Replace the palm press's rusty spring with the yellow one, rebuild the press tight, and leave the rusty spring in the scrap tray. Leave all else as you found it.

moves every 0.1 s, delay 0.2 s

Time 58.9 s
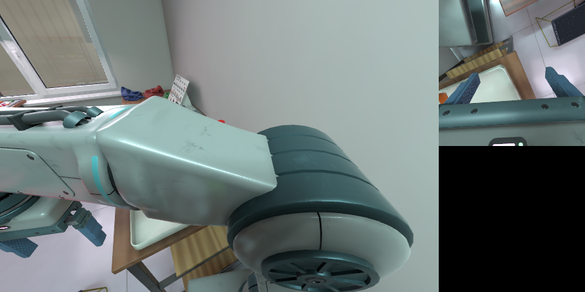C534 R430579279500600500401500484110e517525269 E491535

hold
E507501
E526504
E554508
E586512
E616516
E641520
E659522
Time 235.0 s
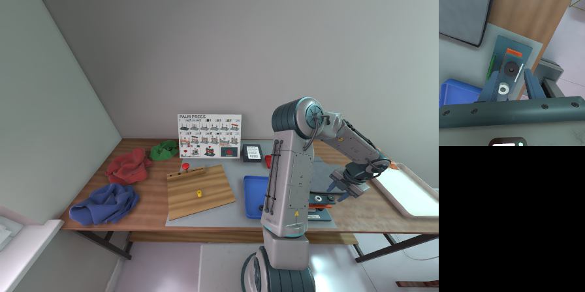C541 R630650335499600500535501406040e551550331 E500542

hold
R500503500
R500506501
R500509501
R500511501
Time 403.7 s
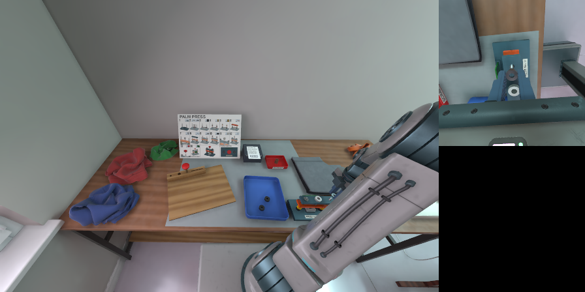C541 R629651335500600500499500400019e580534290 E500542

R500506500
R500504500
hold
hold
hold
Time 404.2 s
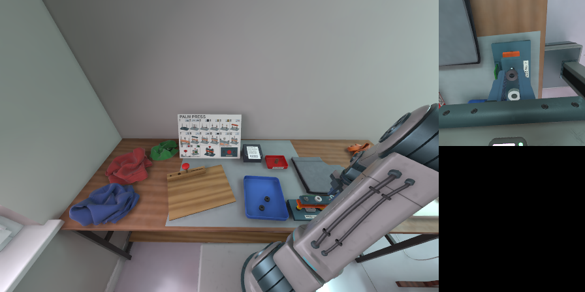C541 R629654335500600500499500400019e582535291 E500542

R500501500
R500502500
R500503500
R500503500
R500503500
R500504500
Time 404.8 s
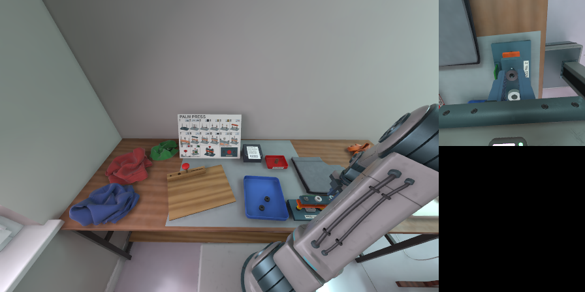C541 R629655335500600500499500400019e582536291 E500542

R500505500
R499505500
R499505500
R500504500
R500504500
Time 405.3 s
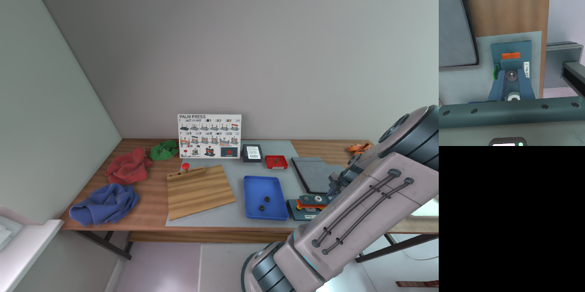C541 R629657335500600500499500400019e583536292 E500542

hold
R500502500
hold
hold
R500501500500500500520
hold
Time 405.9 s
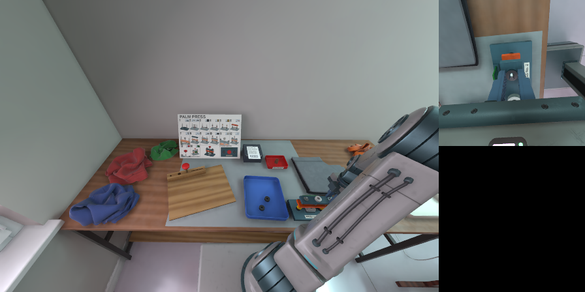C541 R629659335500600500499500400019e584537293 E500542

hold
hold
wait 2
R500488501
R497478501
R488475501
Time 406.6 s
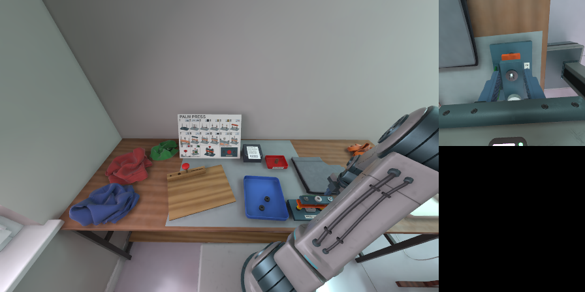C541 R629659335500600500499500400039e584537293 E500542

R478482500500501500500
R466491501
R457498501500501500500
R452502501
R452502502500501500500
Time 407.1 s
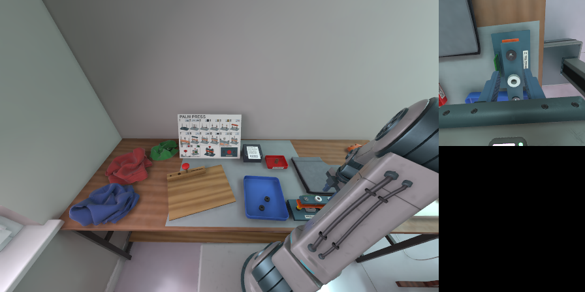C541 R621650335500600500499500400039e575532289 E500542

R452501502
R452501501
R454503501500501501500
R456506501
R458511501
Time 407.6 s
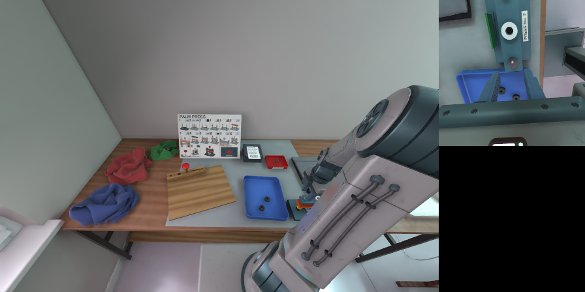C541 R597651336500600500497500400039e563527287 E500542

R459516501
R460521501500500500500
R461525502
R461526501
R463526501
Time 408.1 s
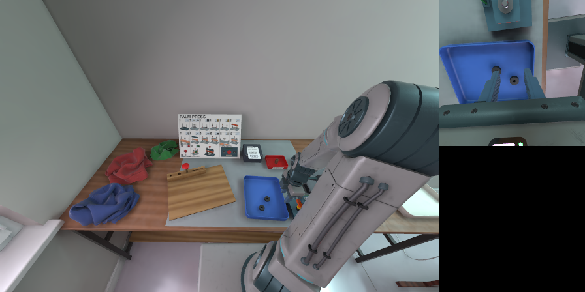C541 R575657336500600500496500400039e558526289 E500542

R468529501
R475533502
R486539502
R494542502
R499535501
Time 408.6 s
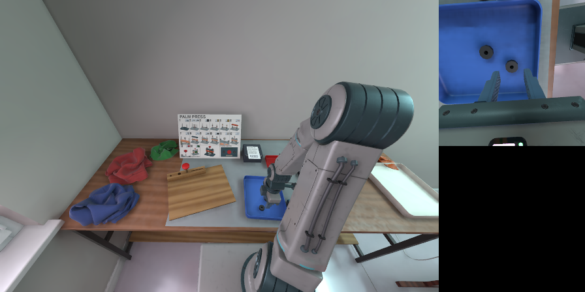C541 R558672337500600500496500400039e555531304 E500542

R501524501
R501511500
hold
hold
hold
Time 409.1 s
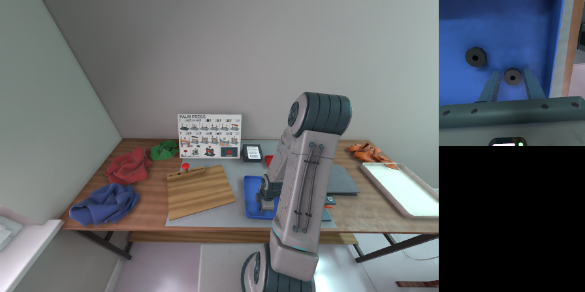C541 R557687337500600500496500400039e555542321 E500542

R500500500500500500461
hold
hold
hold
hold
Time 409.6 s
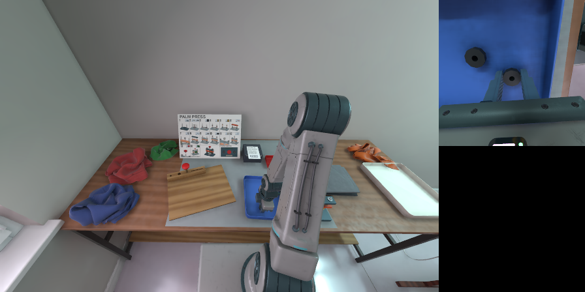C541 R557687337500600500496500400028e555542321 E500542

hold
R501489500
R501477500
R502464500
R502458500
R507457500500499500500
R513460499500498500500
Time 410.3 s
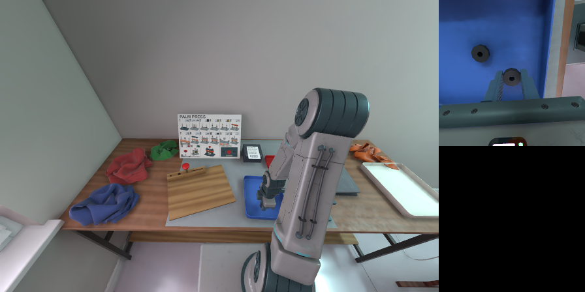C541 R557679337500600500496500400027e556536312 E500542

R521465499499495500500
R528469498499493500500
R532471497500492501500
R533472498500492500500
R534474498500492500500
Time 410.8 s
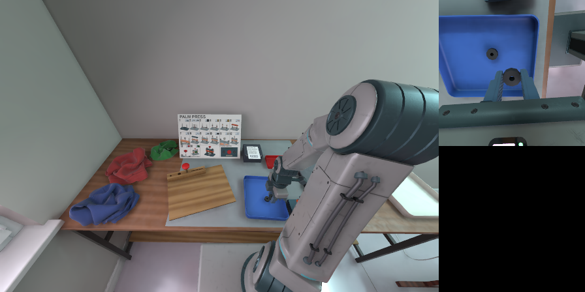C541 R565659337500600500502500400027e556526290 E500542

R535478499500492500500
R538484498500491500500
R541489498500491499500
R543495499500491499500
R542500499500492500500
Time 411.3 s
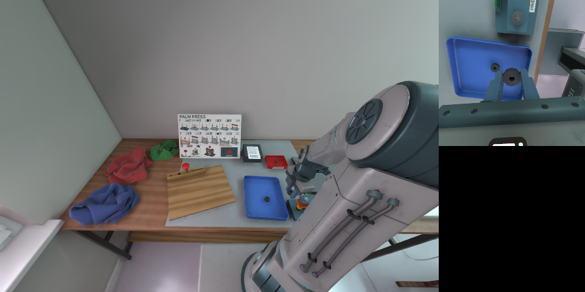C541 R583647336499600500517501401027e556524282 E500542

R534502499500494500500
R523501499500496500500
R511500499500497499500
hold
hold
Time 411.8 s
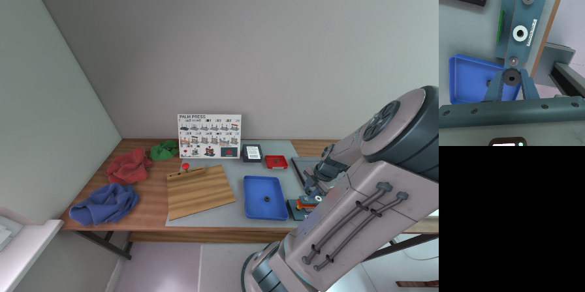C541 R601646336499600500529501404027e564526284 E500542

hold
R500505500
R500511500
R499514499
R499513499
